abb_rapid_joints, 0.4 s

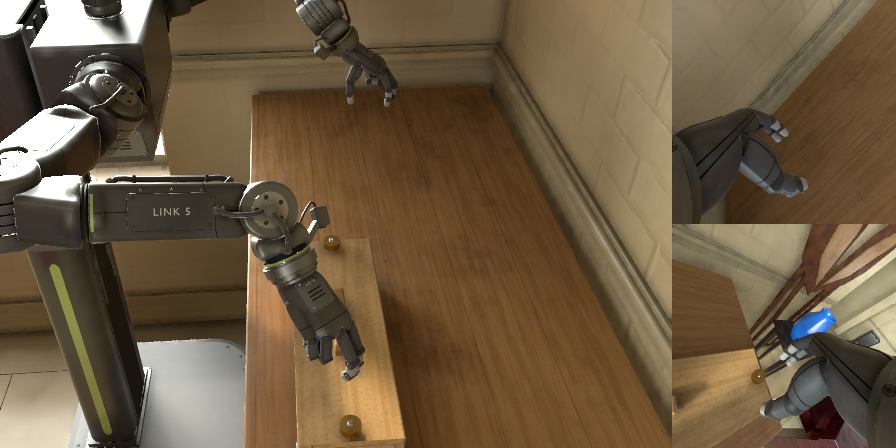R joints 49 109 -54 114 65 -66 71, 385 -567 212, 1 0 -100, 61 -80 1, 60, tips 12 3 105, 20 76 105, 5 76 106, -9 34 55, -18 32 50. L joints 100 45 -100 120 59 -71 75, 510 112 193, 0 0 -100, -99 12 0, 60, tips 12 -3 104, 20 -75 106, 6 -76 105, -8 -34 55, -18 -33 50. Torso joints 742. Base. Camera 349 -1167 893, 6 78 -62, 100 -7 0
T_ROB_R: MoveAbsJ [49.1,109.0,-54.2,113.7,64.6,-65.9,71.0], vmax, fine, tool0;
T_ROB_R: g_MoveTo 60.3;
T_ROB_R: Set_thumb [12.5,2.8,104.6];
T_ROB_R: Set_index [20.4,75.8,105.1];
T_ROB_R: Set_middle [5.4,75.6,105.6];
T_ROB_R: Set_ring [-8.6,34.1,55.4];
T_ROB_R: Set_little [-18.2,32.4,50.2];
T_ROB_L: MoveAbsJ [100.2,45.3,-100.3,119.9,58.8,-71.0,75.0], vmax, fine, tool0;
T_ROB_L: g_MoveTo 59.7;
T_ROB_L: Set_thumb [12.4,-3.2,104.3];
T_ROB_L: Set_index [20.2,-75.1,105.5];
T_ROB_L: Set_middle [5.7,-76.0,105.1];
T_ROB_L: Set_ring [-8.2,-34.0,55.3];
T_ROB_L: Set_little [-18.2,-32.9,49.7];
Set_torso [741.6];
Set_base [0.0,0.0,0.0];

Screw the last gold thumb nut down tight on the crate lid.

T_ROB_R: MoveAbsJ [50.6,112.5,-52.4,119.3,67.4,-68.9,72.3], vmax, fine, tool0;
T_ROB_R: g_MoveTo 60.2;
T_ROB_R: Set_thumb [13.0,3.1,104.5];
T_ROB_R: Set_index [20.3,75.3,105.0];
T_ROB_R: Set_middle [5.3,75.5,105.5];
T_ROB_R: Set_ring [-8.7,34.2,55.5];
T_ROB_R: Set_little [-18.0,32.4,50.3];
T_ROB_L: MoveAbsJ [100.2,45.3,-100.3,119.8,58.8,-71.0,75.0], vmax, fine, tool0;
T_ROB_L: g_MoveTo 59.9;
T_ROB_L: Set_index [20.2,-75.3,105.5];
T_ROB_L: Set_middle [5.7,-76.1,105.1];
T_ROB_L: Set_ring [-8.2,-34.0,55.5];
T_ROB_L: Set_little [-18.0,-32.9,49.7];
